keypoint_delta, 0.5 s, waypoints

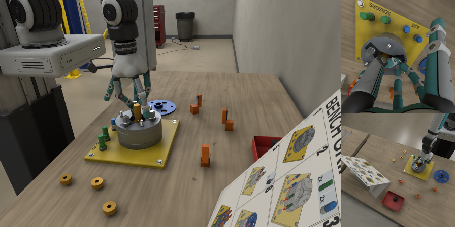R -117 285 628, 4 100 -2, 69 -1 72, 8, tips 0 -11 146, 100 -32 140, 6 10 146, -8 10 147, -89 -29 145. Base. Camera 392, -2 46 89, 100 4 0

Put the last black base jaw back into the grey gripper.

R498504500505500506495500494t499514491i500500500m490493493r512485488l500500500 B500500500
